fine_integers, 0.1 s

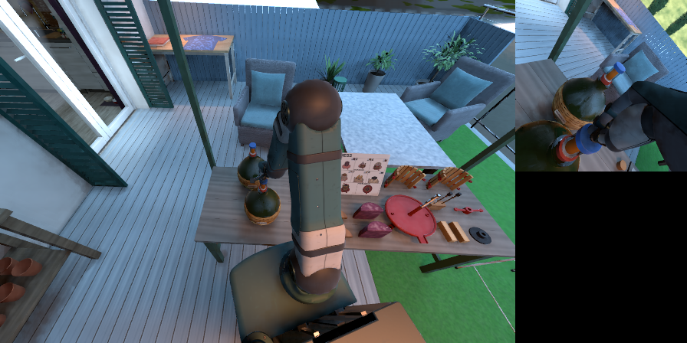R 506 -30 1087, 0 0 -100, 99 -11 0, 0, tips 14 46 123, 21 51 125, 3 49 124. Base. Head -17 52. Camera 12 151 1804, 59 -18 -78, -29 -96 0
50567,-3002,108702,-23347,-20991,-42,0,1363,4609,12313,2128,5067,12530,312,4860,12371,0,0,0,-2990,9017

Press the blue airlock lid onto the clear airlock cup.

50548,-2989,108200,-23336,-20994,-52,0,2004,7851,10388,1835,2665,11180,499,3910,11804,-2,0,-3,-2976,9014
